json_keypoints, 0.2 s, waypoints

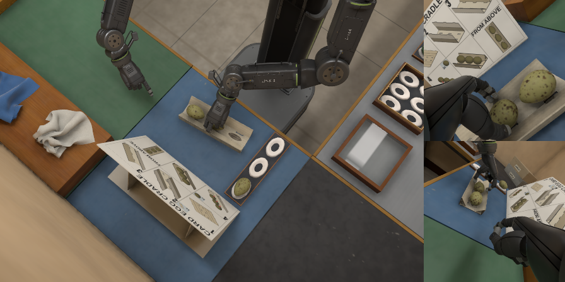R 553 -202 92, 0 0 -100, 24 97 0, 0, tips 27 66 79, 24 92 102, 5 34 54, -8 32 49, -18 31 46. L 478 65 46, 0 0 -100, -99 -15 0, 48, tips 13 -9 105, 20 -69 105, 5 -69 105, -9 -34 55, -18 -32 50. Base. Camera 890 391 1419, -24 -20 -95, -64 77 1
{"right": {"points": [553.3, -201.6, 212.4, 550.4, -211.3, 92.4, 555.1, -191.9, 92.4], "thumb": [27.5, 65.5, 79.3], "index": [23.9, 92.2, 102.1], "middle": [4.7, 33.6, 53.8], "ring": [-8.2, 31.9, 49.0], "little": [-18.3, 31.4, 45.6]}, "left": {"points": [478.5, 64.9, 165.7, 444.3, 59.4, 45.9, 511.7, 69.8, 45.6], "thumb": [12.8, -8.6, 104.6], "index": [19.8, -69.4, 105.4], "middle": [5.5, -69.5, 105.1], "ring": [-8.6, -33.7, 55.1], "little": [-18.1, -32.5, 49.5]}, "base": [0.0, 0.0, 0.000]}

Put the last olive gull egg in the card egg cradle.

{"right": {"thumb": [27.1, 65.5, 79.6], "index": [23.9, 92.4, 102.0], "middle": [4.9, 32.9, 54.2], "ring": [-8.2, 32.0, 49.0], "little": [-18.3, 31.6, 45.2]}, "left": {"points": [478.8, 63.7, 182.1, 444.5, 58.1, 62.3, 511.9, 68.6, 61.9], "thumb": [12.7, -8.9, 104.6], "index": [19.8, -69.6, 105.4], "middle": [5.4, -69.7, 105.1], "ring": [-8.7, -34.3, 55.1], "little": [-17.9, -32.5, 49.6]}, "base": [0.1, 0.0, 0.000]}
